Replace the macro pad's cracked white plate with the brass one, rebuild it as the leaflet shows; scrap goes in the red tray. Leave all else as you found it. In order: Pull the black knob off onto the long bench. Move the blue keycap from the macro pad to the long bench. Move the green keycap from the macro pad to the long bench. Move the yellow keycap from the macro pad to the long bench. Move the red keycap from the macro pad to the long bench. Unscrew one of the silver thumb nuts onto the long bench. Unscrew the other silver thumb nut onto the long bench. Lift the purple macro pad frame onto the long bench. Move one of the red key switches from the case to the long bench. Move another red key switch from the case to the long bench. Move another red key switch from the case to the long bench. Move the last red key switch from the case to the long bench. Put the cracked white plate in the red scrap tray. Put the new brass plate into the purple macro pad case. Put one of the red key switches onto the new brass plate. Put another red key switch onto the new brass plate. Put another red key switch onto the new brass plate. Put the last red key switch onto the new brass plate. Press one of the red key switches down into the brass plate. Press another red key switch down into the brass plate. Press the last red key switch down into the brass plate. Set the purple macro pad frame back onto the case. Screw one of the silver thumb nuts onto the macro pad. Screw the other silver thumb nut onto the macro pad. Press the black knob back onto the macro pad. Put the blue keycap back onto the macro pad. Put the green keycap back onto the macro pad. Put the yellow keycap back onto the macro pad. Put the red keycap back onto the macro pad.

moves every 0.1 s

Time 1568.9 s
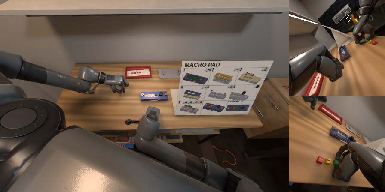C556 R509650317502600506524494597005t517530608i525559609m506544575r487540566e576616243 L471635354537593506407537492000t534452586i523463619m506456575r487460567e394536307 E522556

R501501500
Rt500504499i499495498m500500497r500500497
R500500500i500496499m500500497r500500497
hold
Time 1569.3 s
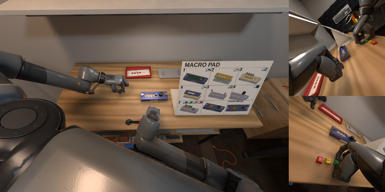C556 R509650317502600506524494597005t518530607i525559608m506544571r487541563e576616243 L471635354537593506407537492000t534452586i523463619m506456575r487460567e394536307 E522556

Rm500500497r500500497
hold
R500499500t500505498i499495498m500500497r500500497
R500498500t500506498m500500497
R500497500m500500497r500501498
